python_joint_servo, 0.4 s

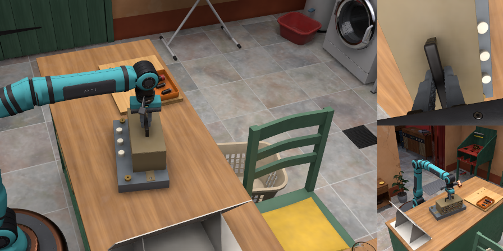R joints 16 2 89 0 88 -79, 655 -172 177, 0 0 -100, -89 45 0, 14. Base. Camera -6 -1228 1312, 47 57 -67, 80 -60 5
arm.servo_j([0.282, 0.036, 1.562, 0.001, 1.543, -1.385])
arm.gripper.move(0.014)
base.move(0.000, 0.000, 0.000)

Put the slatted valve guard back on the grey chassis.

arm.servo_j([0.282, 0.036, 1.567, 0.001, 1.537, -1.386])
arm.gripper.move(0.036)
